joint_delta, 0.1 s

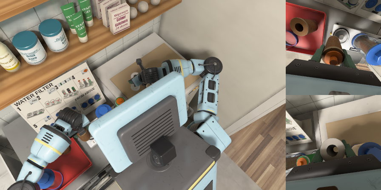R joints 131 57 -96 123 -110 77 -113, 531 -246 194, 56 2 -83, 3 -100 -1, 54. L joints 134 38 -99 108 104 -88 68, 470 158 173, 0 0 -100, 0 -100 0, 56. Torso joints 417. Base. Camera 85 157 1164, 31 -34 -89, -66 -75 6

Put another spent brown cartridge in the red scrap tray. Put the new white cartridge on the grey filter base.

R532495500490533506484490 L515529494525509495495490 T499 B500500500
